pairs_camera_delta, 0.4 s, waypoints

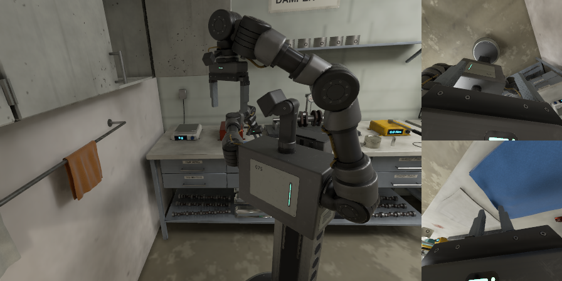R 381 -7 1729, 46 74 50, -80 9 60, 29. L 52 -103 652, 5 93 36, -64 -24 72, 110. Camera 1611, -6 -93 -36

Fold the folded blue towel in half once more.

R: position x=-27 y=+13 z=-14 rotation rx=+4.2 ry=+14.4 rz=+16.0 grip=+4 | L: position x=+0 y=+0 z=+0
